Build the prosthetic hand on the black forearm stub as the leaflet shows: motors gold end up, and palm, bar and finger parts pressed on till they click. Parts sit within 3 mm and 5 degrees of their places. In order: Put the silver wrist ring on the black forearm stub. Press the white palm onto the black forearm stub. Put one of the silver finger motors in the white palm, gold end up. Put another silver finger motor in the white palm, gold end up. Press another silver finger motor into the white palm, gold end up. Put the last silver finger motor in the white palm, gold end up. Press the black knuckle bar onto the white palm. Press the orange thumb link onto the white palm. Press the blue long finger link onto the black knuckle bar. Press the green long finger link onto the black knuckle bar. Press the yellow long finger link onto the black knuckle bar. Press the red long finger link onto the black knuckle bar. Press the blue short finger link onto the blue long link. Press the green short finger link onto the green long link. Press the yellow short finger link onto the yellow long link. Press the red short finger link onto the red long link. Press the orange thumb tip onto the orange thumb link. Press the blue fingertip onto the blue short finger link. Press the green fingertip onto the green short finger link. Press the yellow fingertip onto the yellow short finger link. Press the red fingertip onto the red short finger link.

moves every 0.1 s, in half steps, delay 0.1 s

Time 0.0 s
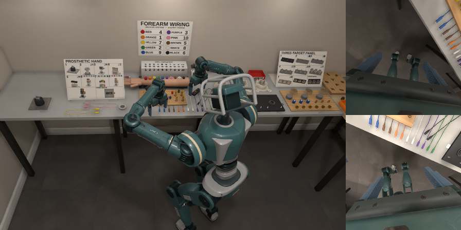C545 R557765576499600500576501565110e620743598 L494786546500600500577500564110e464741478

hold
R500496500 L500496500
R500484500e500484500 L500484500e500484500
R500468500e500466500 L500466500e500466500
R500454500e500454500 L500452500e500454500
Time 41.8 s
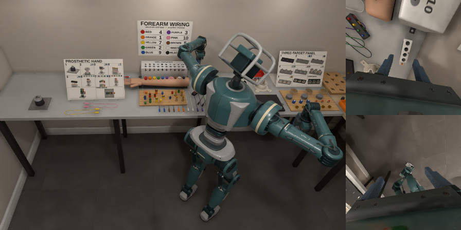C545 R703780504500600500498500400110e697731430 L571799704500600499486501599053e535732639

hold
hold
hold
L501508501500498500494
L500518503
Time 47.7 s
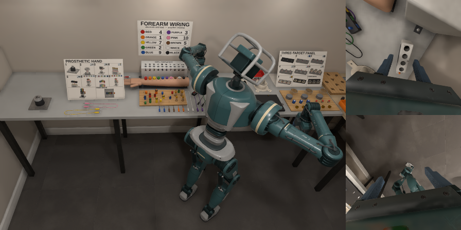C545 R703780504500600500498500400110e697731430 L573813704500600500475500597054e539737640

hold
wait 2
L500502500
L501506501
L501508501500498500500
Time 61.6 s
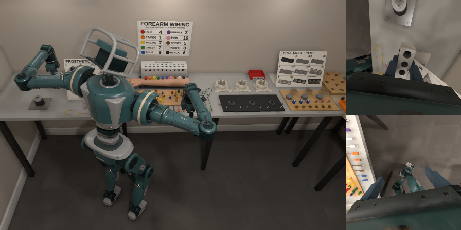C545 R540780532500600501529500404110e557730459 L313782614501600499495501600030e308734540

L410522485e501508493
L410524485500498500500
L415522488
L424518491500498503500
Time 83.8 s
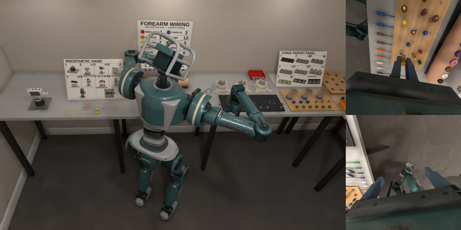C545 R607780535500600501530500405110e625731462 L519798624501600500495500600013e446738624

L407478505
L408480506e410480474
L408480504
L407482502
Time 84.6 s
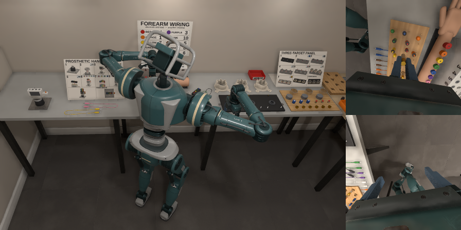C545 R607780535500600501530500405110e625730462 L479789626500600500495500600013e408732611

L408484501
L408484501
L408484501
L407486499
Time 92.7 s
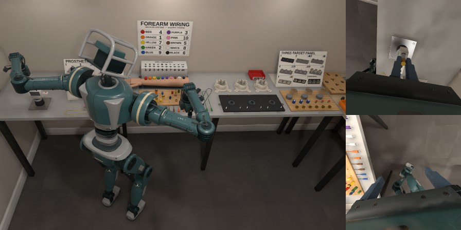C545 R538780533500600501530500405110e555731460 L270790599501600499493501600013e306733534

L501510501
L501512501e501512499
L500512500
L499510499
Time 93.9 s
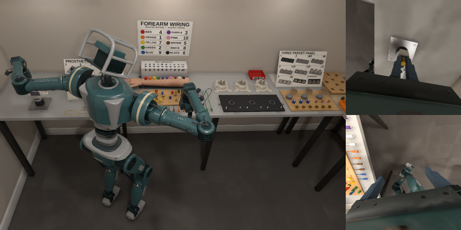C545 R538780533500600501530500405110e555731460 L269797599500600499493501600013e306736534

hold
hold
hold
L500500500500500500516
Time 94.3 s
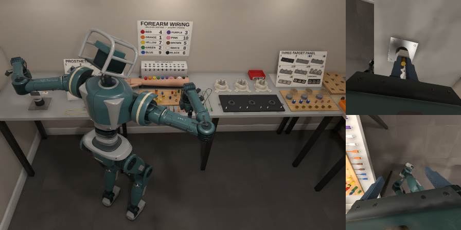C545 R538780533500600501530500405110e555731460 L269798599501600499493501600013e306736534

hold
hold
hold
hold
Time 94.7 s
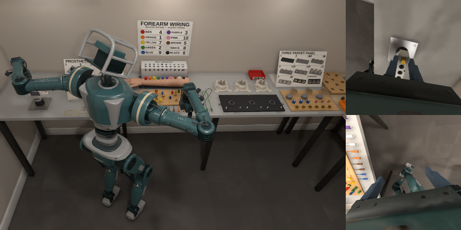C545 R538780533500600501530500405110e555731460 L269798599501600499493501600029e306736534

hold
L500484500
L503466500
L514452503500500500505
L531448509e501488490
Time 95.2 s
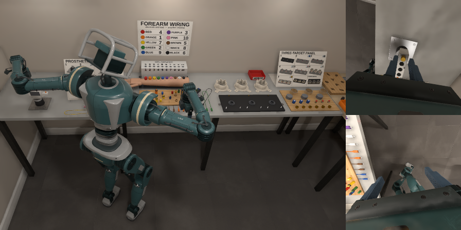C545 R538780533500600501530500405110e555731460 L270793599500600499493501600029e306735534

L558458516
L580472522500500500497
L593482523e501498493
L596486523
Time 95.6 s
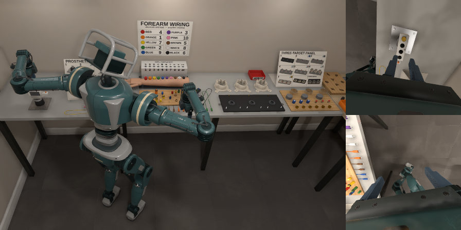C545 R538780533500600501530500405110e555732460 L284785602500600500493500600031e307732531

L597490522
L597492522e499502510
L596494523
L595494527
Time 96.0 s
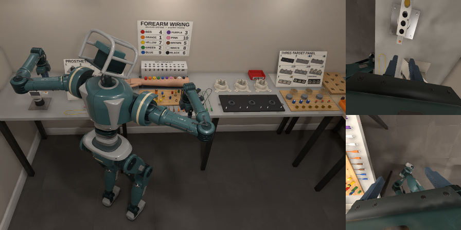C545 R538780533500600500530500405110e555732460 L304783607500600500493500600031e306732532

L595494525
L593494523e494504537
L593496523
L592498525
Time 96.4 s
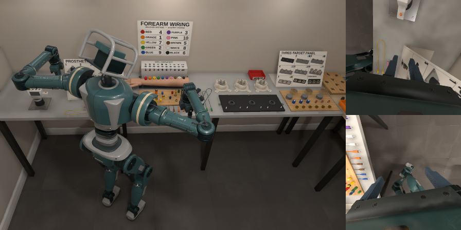C545 R538780533500600501530500405110e555732460 L325782612500600500493500600031e306732539

L590500523
L592498522
L593498523
L595500525
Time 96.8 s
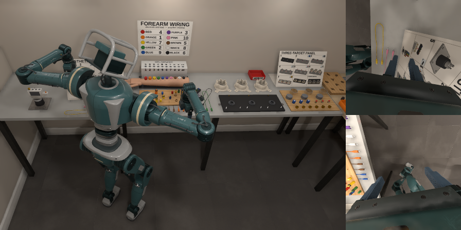C545 R538780533500600501530500405110e555732460 L344781617500600500493500600031e306731551

L597500525
L596498523
L595498522
L593500520
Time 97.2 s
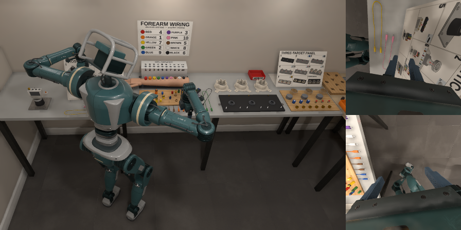C545 R538780533500600501530500405110e555732460 L365781622500600499493501600031e309731569

L593502520
L595504519e548498585
L596506518
Re500498500 L596510518e562498580
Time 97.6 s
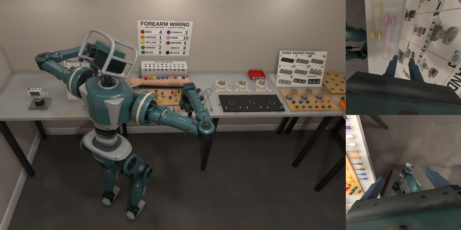C545 R538780533500600500530500405110e555731460 L385781626500600499493501600031e318731588

L599510515
L599504515
L597506513
L592506516
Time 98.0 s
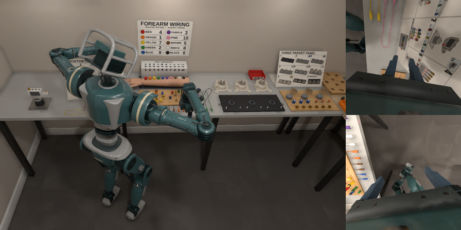C545 R538780533500600500530500405110e555731460 L407783629500600499493501600031e333732605

L593508518e582498551
L596510518
L596514515
L593520512
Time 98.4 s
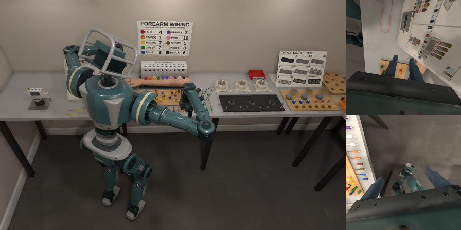C545 R538780533500600501530500405110e555731460 L427785633500600499493501600031e351732616

L592524510501502499500
L592526510
L592530508501502499500
L589534508
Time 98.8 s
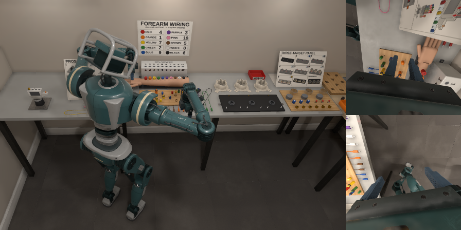C545 R538780533500600500530500405110e555731460 L447790635500600499493501600031e370734622

L581534508500502500500
L571532506
L557526503501502499500
L541518502
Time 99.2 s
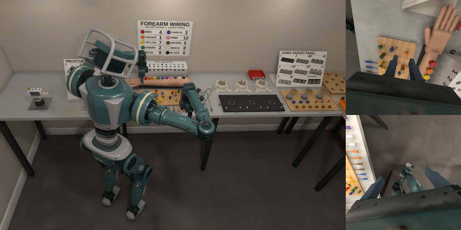C545 R538780533500600500530500405110e555731460 L463798636500600499495501600031e388738622

L521510502
L507504501
hold
hold
hold
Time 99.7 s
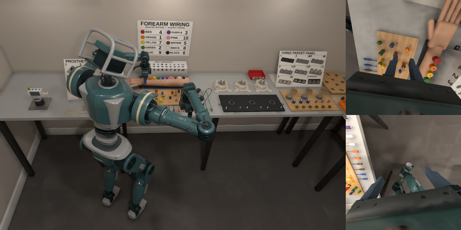C545 R538780533500600501530500405110e555731460 L467799636500600500495500600031e394739622

B502497500
B504492500
B507486500
B510482500
B513477500
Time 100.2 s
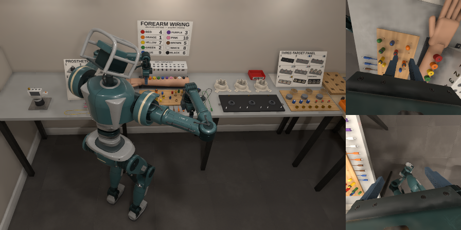C545 R541780533500600501530500405110e559731460 L471799636501600500495500600031e397739622

B515473500
B517469500
B518466500
B519464500
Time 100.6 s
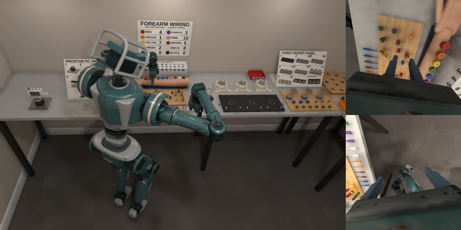C545 R554780533500600501530500405110e571731461 L483799636501600500495500600031e410739622

B520464500
B521463500
B520464500
B519465500
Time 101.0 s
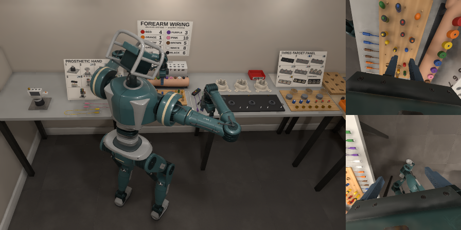C545 R572780534500600501530500405110e589731461 L501799637501600500495500600031e428739623

B518467500
B516470500
B514474500
B512478500
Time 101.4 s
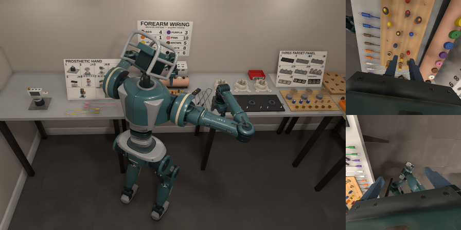C545 R588780534500600501530500405110e605731461 L518799637500600500495500600031e444739623

B510483500
B507488500
B504493500
hold
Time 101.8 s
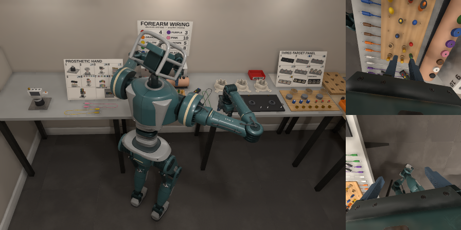C545 R597780534500600501530500405110e614731462 L527799638500600500495500600031e453739623

hold
hold
hold
hold
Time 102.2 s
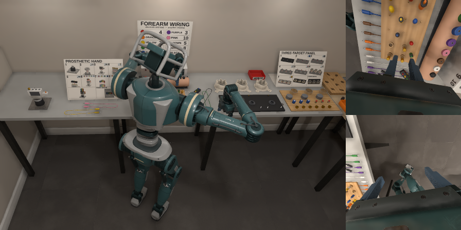C545 R597780534500600501530500405110e615731462 L527799638501600500495500600031e453739623

L500506500
L499512501
L497520503
L497526503
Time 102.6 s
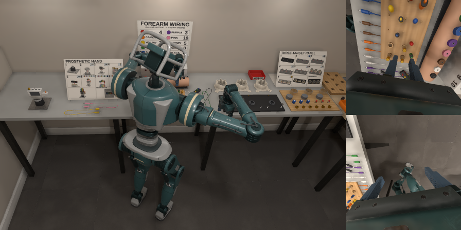C545 R598780534500600501530500405110e615731462 L527801638501600500495500600031e453740623

L497530503
L497532503
L499534501
L499534501
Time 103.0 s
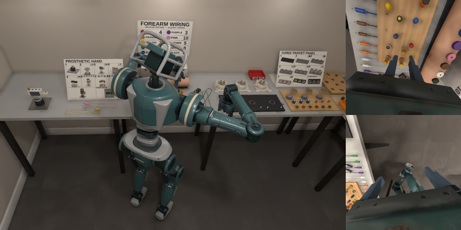C545 R598780534500600501530500405110e615731462 L526808638500600500495500600031e453743623

L500532503
L500528500
L500522500
L500516500
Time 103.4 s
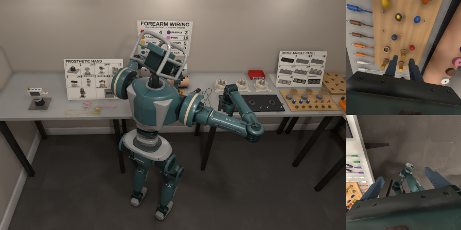C545 R598780534500600501530500405110e615731462 L526814638500600500495500600031e454746622

hold
hold
L500500500
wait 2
L500500500500500500503
L501502499
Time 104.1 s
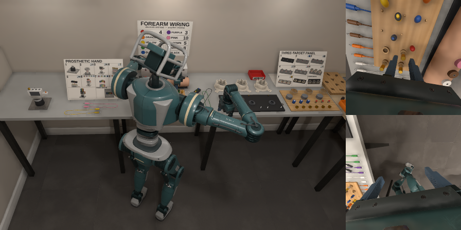C545 R598780534500600501530500405110e615731462 L526816639501600500495500600031e454747622

L501506499
L501508499500500500495
L500510500
L500510500
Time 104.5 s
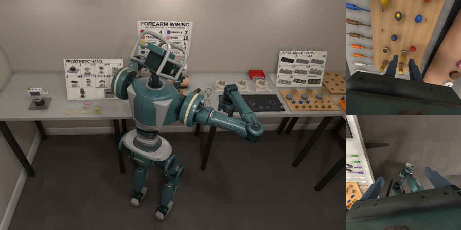C545 R598780534500600501530500405110e615731462 L527817638501600500495500600029e454747622

L500512500
L500510500
L500512500
L500512500
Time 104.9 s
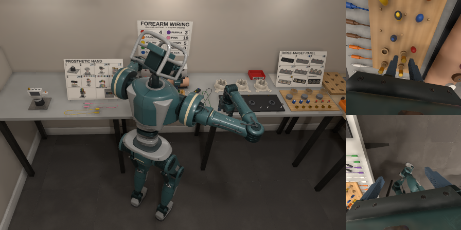C545 R598780534500600501530500405110e615731462 L527819638501600500495500600029e455749622

L500512500
L500510500
L500508500
L500504500
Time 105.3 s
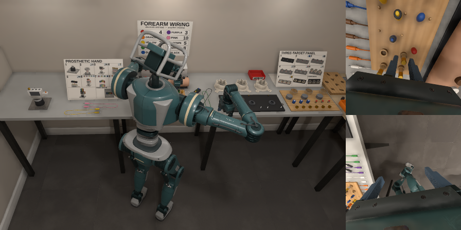C545 R598780534500600501530500405110e615731462 L527822638500600500495500600029e455750621

L500502500
hold
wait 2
L500500500500500500472
hold
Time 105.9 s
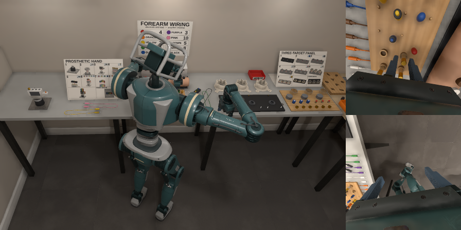C545 R598780534500600501530500405110e615731462 L527822638501600500495500600029e455750621

hold
hold
hold
hold
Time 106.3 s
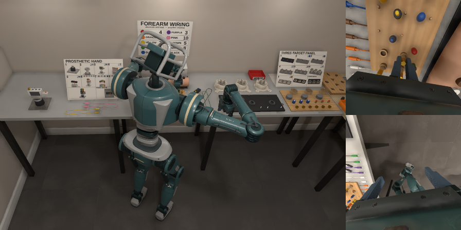C545 R598780534500600501530500405110e615731462 L527822638501600500495500600013e455750621

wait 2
L500496500
L500492500
L500488500
L500484500
L500482500
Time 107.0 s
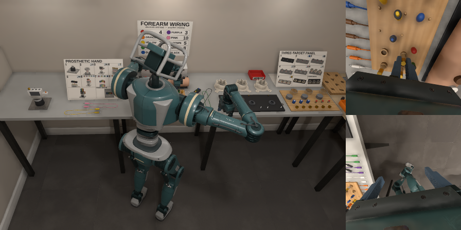C545 R598780534500600501530500405110e615731462 L527820638501600500495500600013e455749621

L501482501
L501486501
L500488500
L500480500
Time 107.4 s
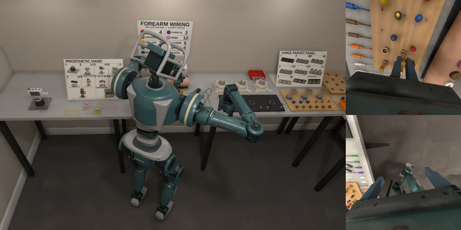C545 R598780534500600501530500405110e615731462 L527817638501600500495500600013e455748622

L499466501
L490448499
L479438496
L456440493
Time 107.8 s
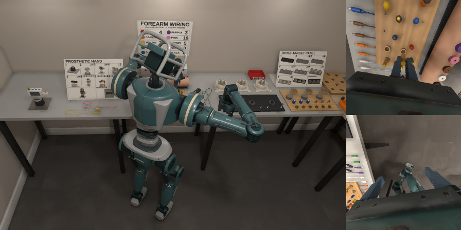C545 R598780534500600501530500405110e615731462 L525808638501600500495500600013e453744623

L435450491
L419460490
L414468490
L410474491
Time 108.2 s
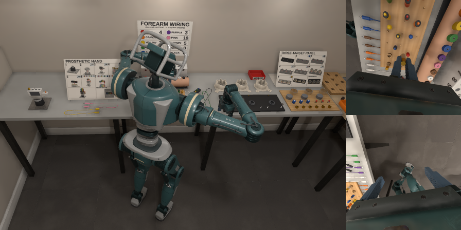C545 R598780534500600501530500405110e615731462 L511798636501600500495500600013e439739624

L407478491
L408476490
L410474488
L410474488
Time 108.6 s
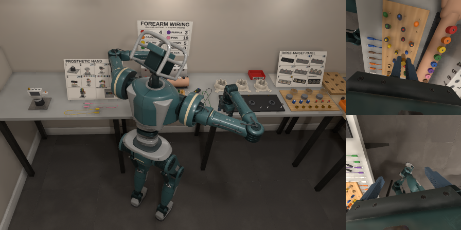C545 R598780534500600501530500405110e615731462 L491793634501600500495500600013e420736621

L408476487
L407480485
L408482487
L411482487
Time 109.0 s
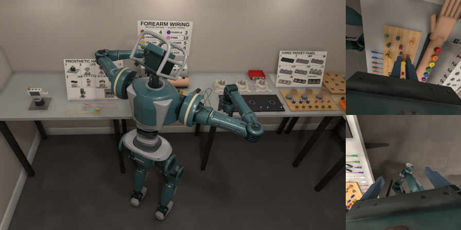C545 R598780534500600501530500405110e615731462 L472788632501600500495500600013e401734612

L411482487
L410484491
L410486494
L408488492
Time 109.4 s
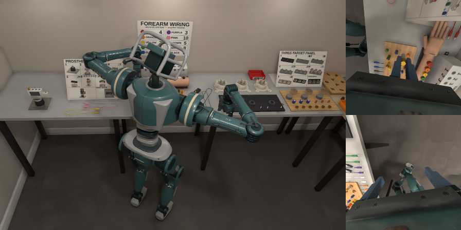C545 R598780534500600501530500405110e615731462 L452784629501600500495500600013e386732599

L408488492
L408486492
L405486492
L405488492e465500428
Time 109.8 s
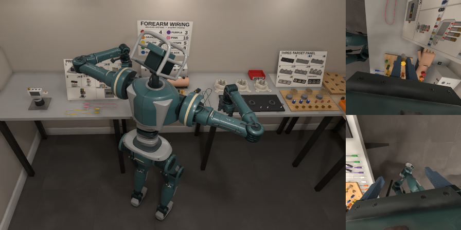C545 R598780534500600501530500405110e615731462 L433781628501600500495500600013e374730584

L405490492
L405490492
L407490491
L408490490e486504441
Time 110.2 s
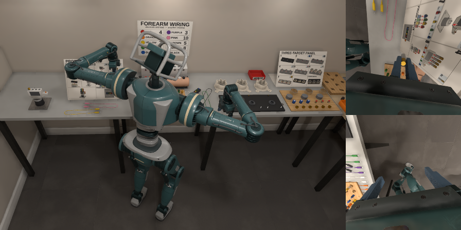C545 R598780534500600501530500405110e615731462 L412779626501600500495500600013e368730568

L408490490
L408490487
L408492484
L408494481e495506455
